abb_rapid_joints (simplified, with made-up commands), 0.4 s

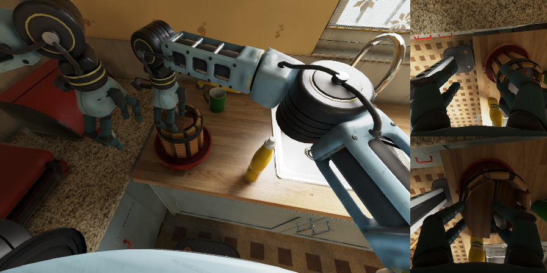R joints 99 -16 -91 55 -81 92 -101, 449 149 1116, 0 0 -100, 99 -13 0, 41, tips 19 -29 131, 19 28 130, -19 28 130, -19 -29 131. L joints 129 69 -107 129 -67 97 50, 349 240 1180, 0 0 -100, 99 -16 0, 70, tips 19 43 131, 19 -43 131, -19 -43 131, -19 43 131. Torso joints 796. Base. Head 7 53. Camera 127 11 1487, 59 7 -80, 12 -99 0
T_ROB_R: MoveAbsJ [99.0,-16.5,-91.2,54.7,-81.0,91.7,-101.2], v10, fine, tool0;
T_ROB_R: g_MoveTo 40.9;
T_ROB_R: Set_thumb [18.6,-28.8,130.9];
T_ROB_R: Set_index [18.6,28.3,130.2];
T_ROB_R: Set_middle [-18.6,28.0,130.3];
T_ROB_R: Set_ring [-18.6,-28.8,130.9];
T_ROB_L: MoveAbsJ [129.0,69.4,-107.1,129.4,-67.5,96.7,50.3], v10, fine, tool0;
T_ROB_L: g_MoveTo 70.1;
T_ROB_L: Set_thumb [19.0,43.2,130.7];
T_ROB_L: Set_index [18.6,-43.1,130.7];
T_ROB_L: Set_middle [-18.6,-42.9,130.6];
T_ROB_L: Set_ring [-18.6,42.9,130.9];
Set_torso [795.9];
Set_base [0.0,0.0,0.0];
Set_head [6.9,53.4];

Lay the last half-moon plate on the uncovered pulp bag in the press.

T_ROB_R: MoveAbsJ [98.2,-15.7,-91.7,55.7,-81.3,90.9,-101.3], v30, fine, tool0;
T_ROB_R: g_MoveTo 25.8;
T_ROB_R: Set_thumb [18.2,-5.3,124.4];
T_ROB_R: Set_index [20.1,-8.5,113.2];
T_ROB_R: Set_middle [-16.6,-8.0,113.3];
T_ROB_R: Set_ring [-16.6,8.2,114.0];
T_ROB_L: MoveAbsJ [129.1,69.4,-107.1,129.5,-67.4,96.7,50.4], v10, fine, tool0;
T_ROB_L: g_MoveTo 70.4;
T_ROB_L: Set_index [18.6,-43.6,130.7];
T_ROB_L: Set_middle [-18.6,-43.2,130.6];
T_ROB_L: Set_ring [-18.6,43.4,130.9];
